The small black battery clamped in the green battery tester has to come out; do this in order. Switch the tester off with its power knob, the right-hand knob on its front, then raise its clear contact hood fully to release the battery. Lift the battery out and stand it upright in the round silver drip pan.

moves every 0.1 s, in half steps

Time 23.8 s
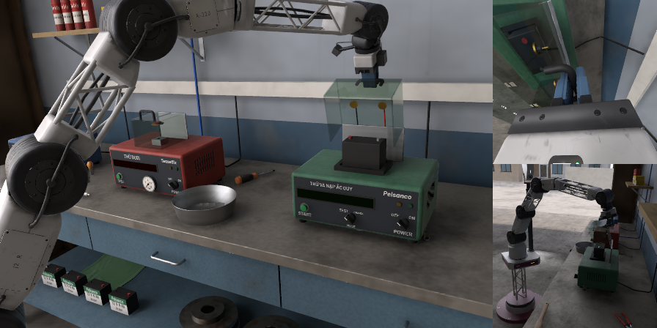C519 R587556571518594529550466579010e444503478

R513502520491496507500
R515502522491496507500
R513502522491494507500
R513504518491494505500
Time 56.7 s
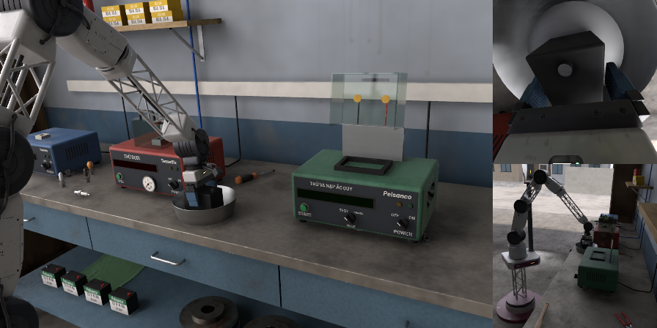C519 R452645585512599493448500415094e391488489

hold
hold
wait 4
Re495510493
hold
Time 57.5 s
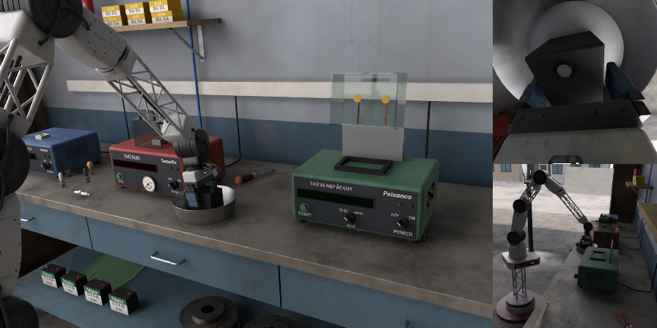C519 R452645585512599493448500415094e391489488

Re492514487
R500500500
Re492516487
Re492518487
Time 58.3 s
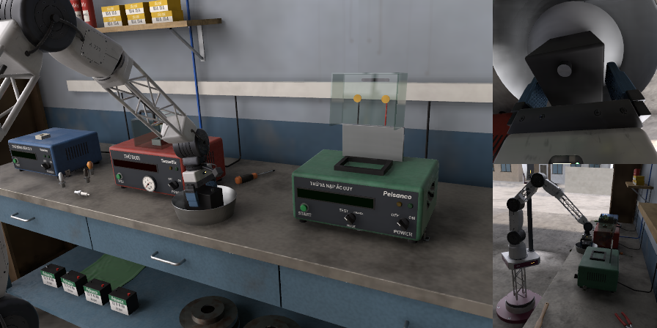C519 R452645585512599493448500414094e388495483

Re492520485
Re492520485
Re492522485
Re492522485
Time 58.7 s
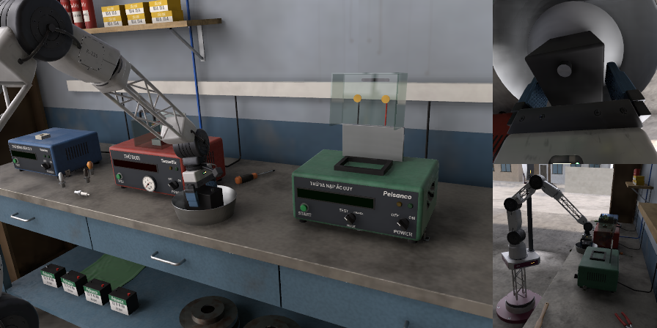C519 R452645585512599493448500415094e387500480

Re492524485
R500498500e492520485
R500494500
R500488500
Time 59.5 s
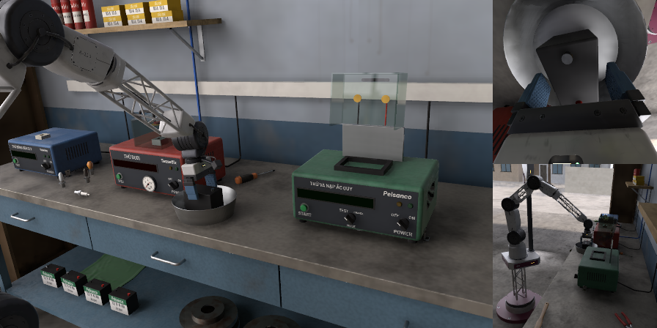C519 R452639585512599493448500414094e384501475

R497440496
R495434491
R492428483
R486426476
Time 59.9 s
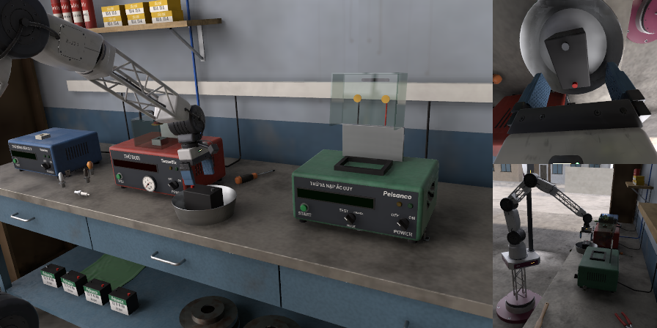C519 R450623583512599493448500415094e380496468

R483428466
R480434456
R475440449
R470448444
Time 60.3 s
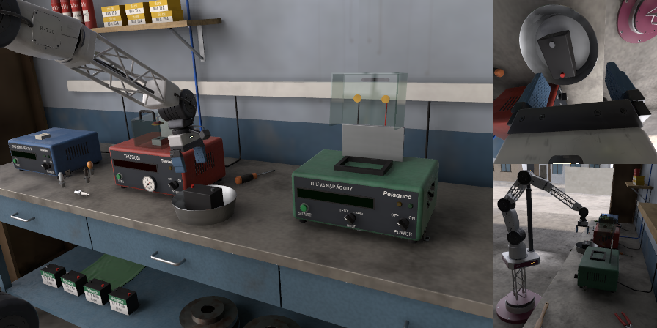C519 R446611574512599493448501414094e373491455

R470450442
R471454439
R474464441
R474474443
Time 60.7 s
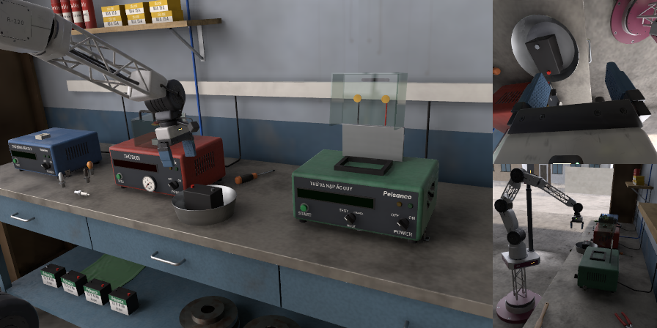C519 R440601561512599493448501414094e365487441

R475480451e470500446
R478484459
R483486466
R486490474
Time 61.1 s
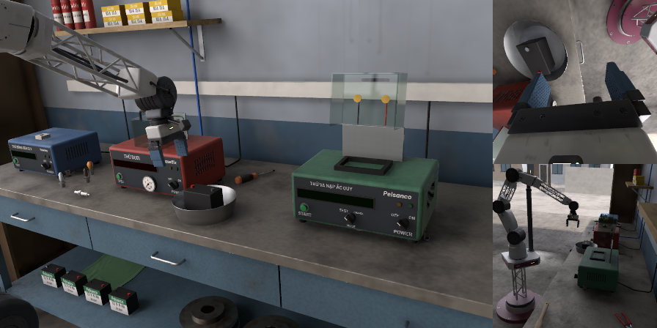C519 R435598552512599493448501415094e360487431

R490494483
R495496491
R497498496
hold
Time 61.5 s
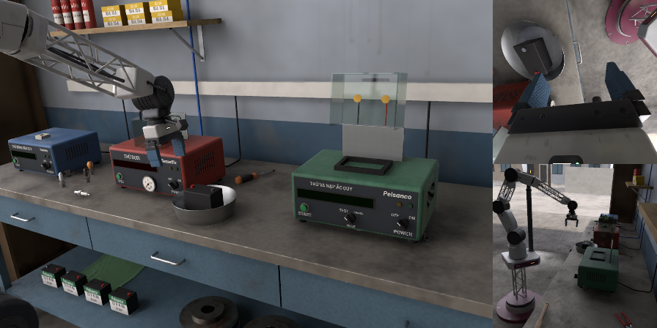C519 R434597550512599493448500415094e358487428

hold
hold
hold
hold
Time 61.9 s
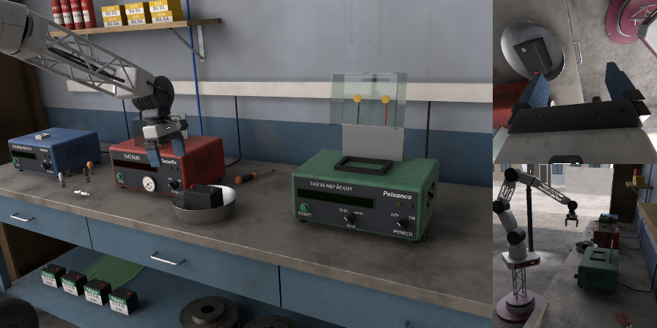C519 R434597550512599493448500415094e358487428

hold
hold
hold
hold
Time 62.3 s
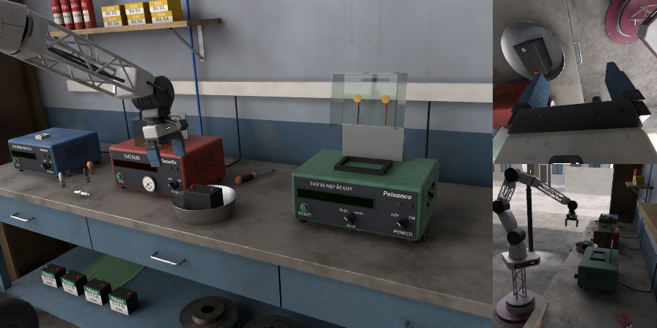C519 R434597550512599493448500415094e358487428

done
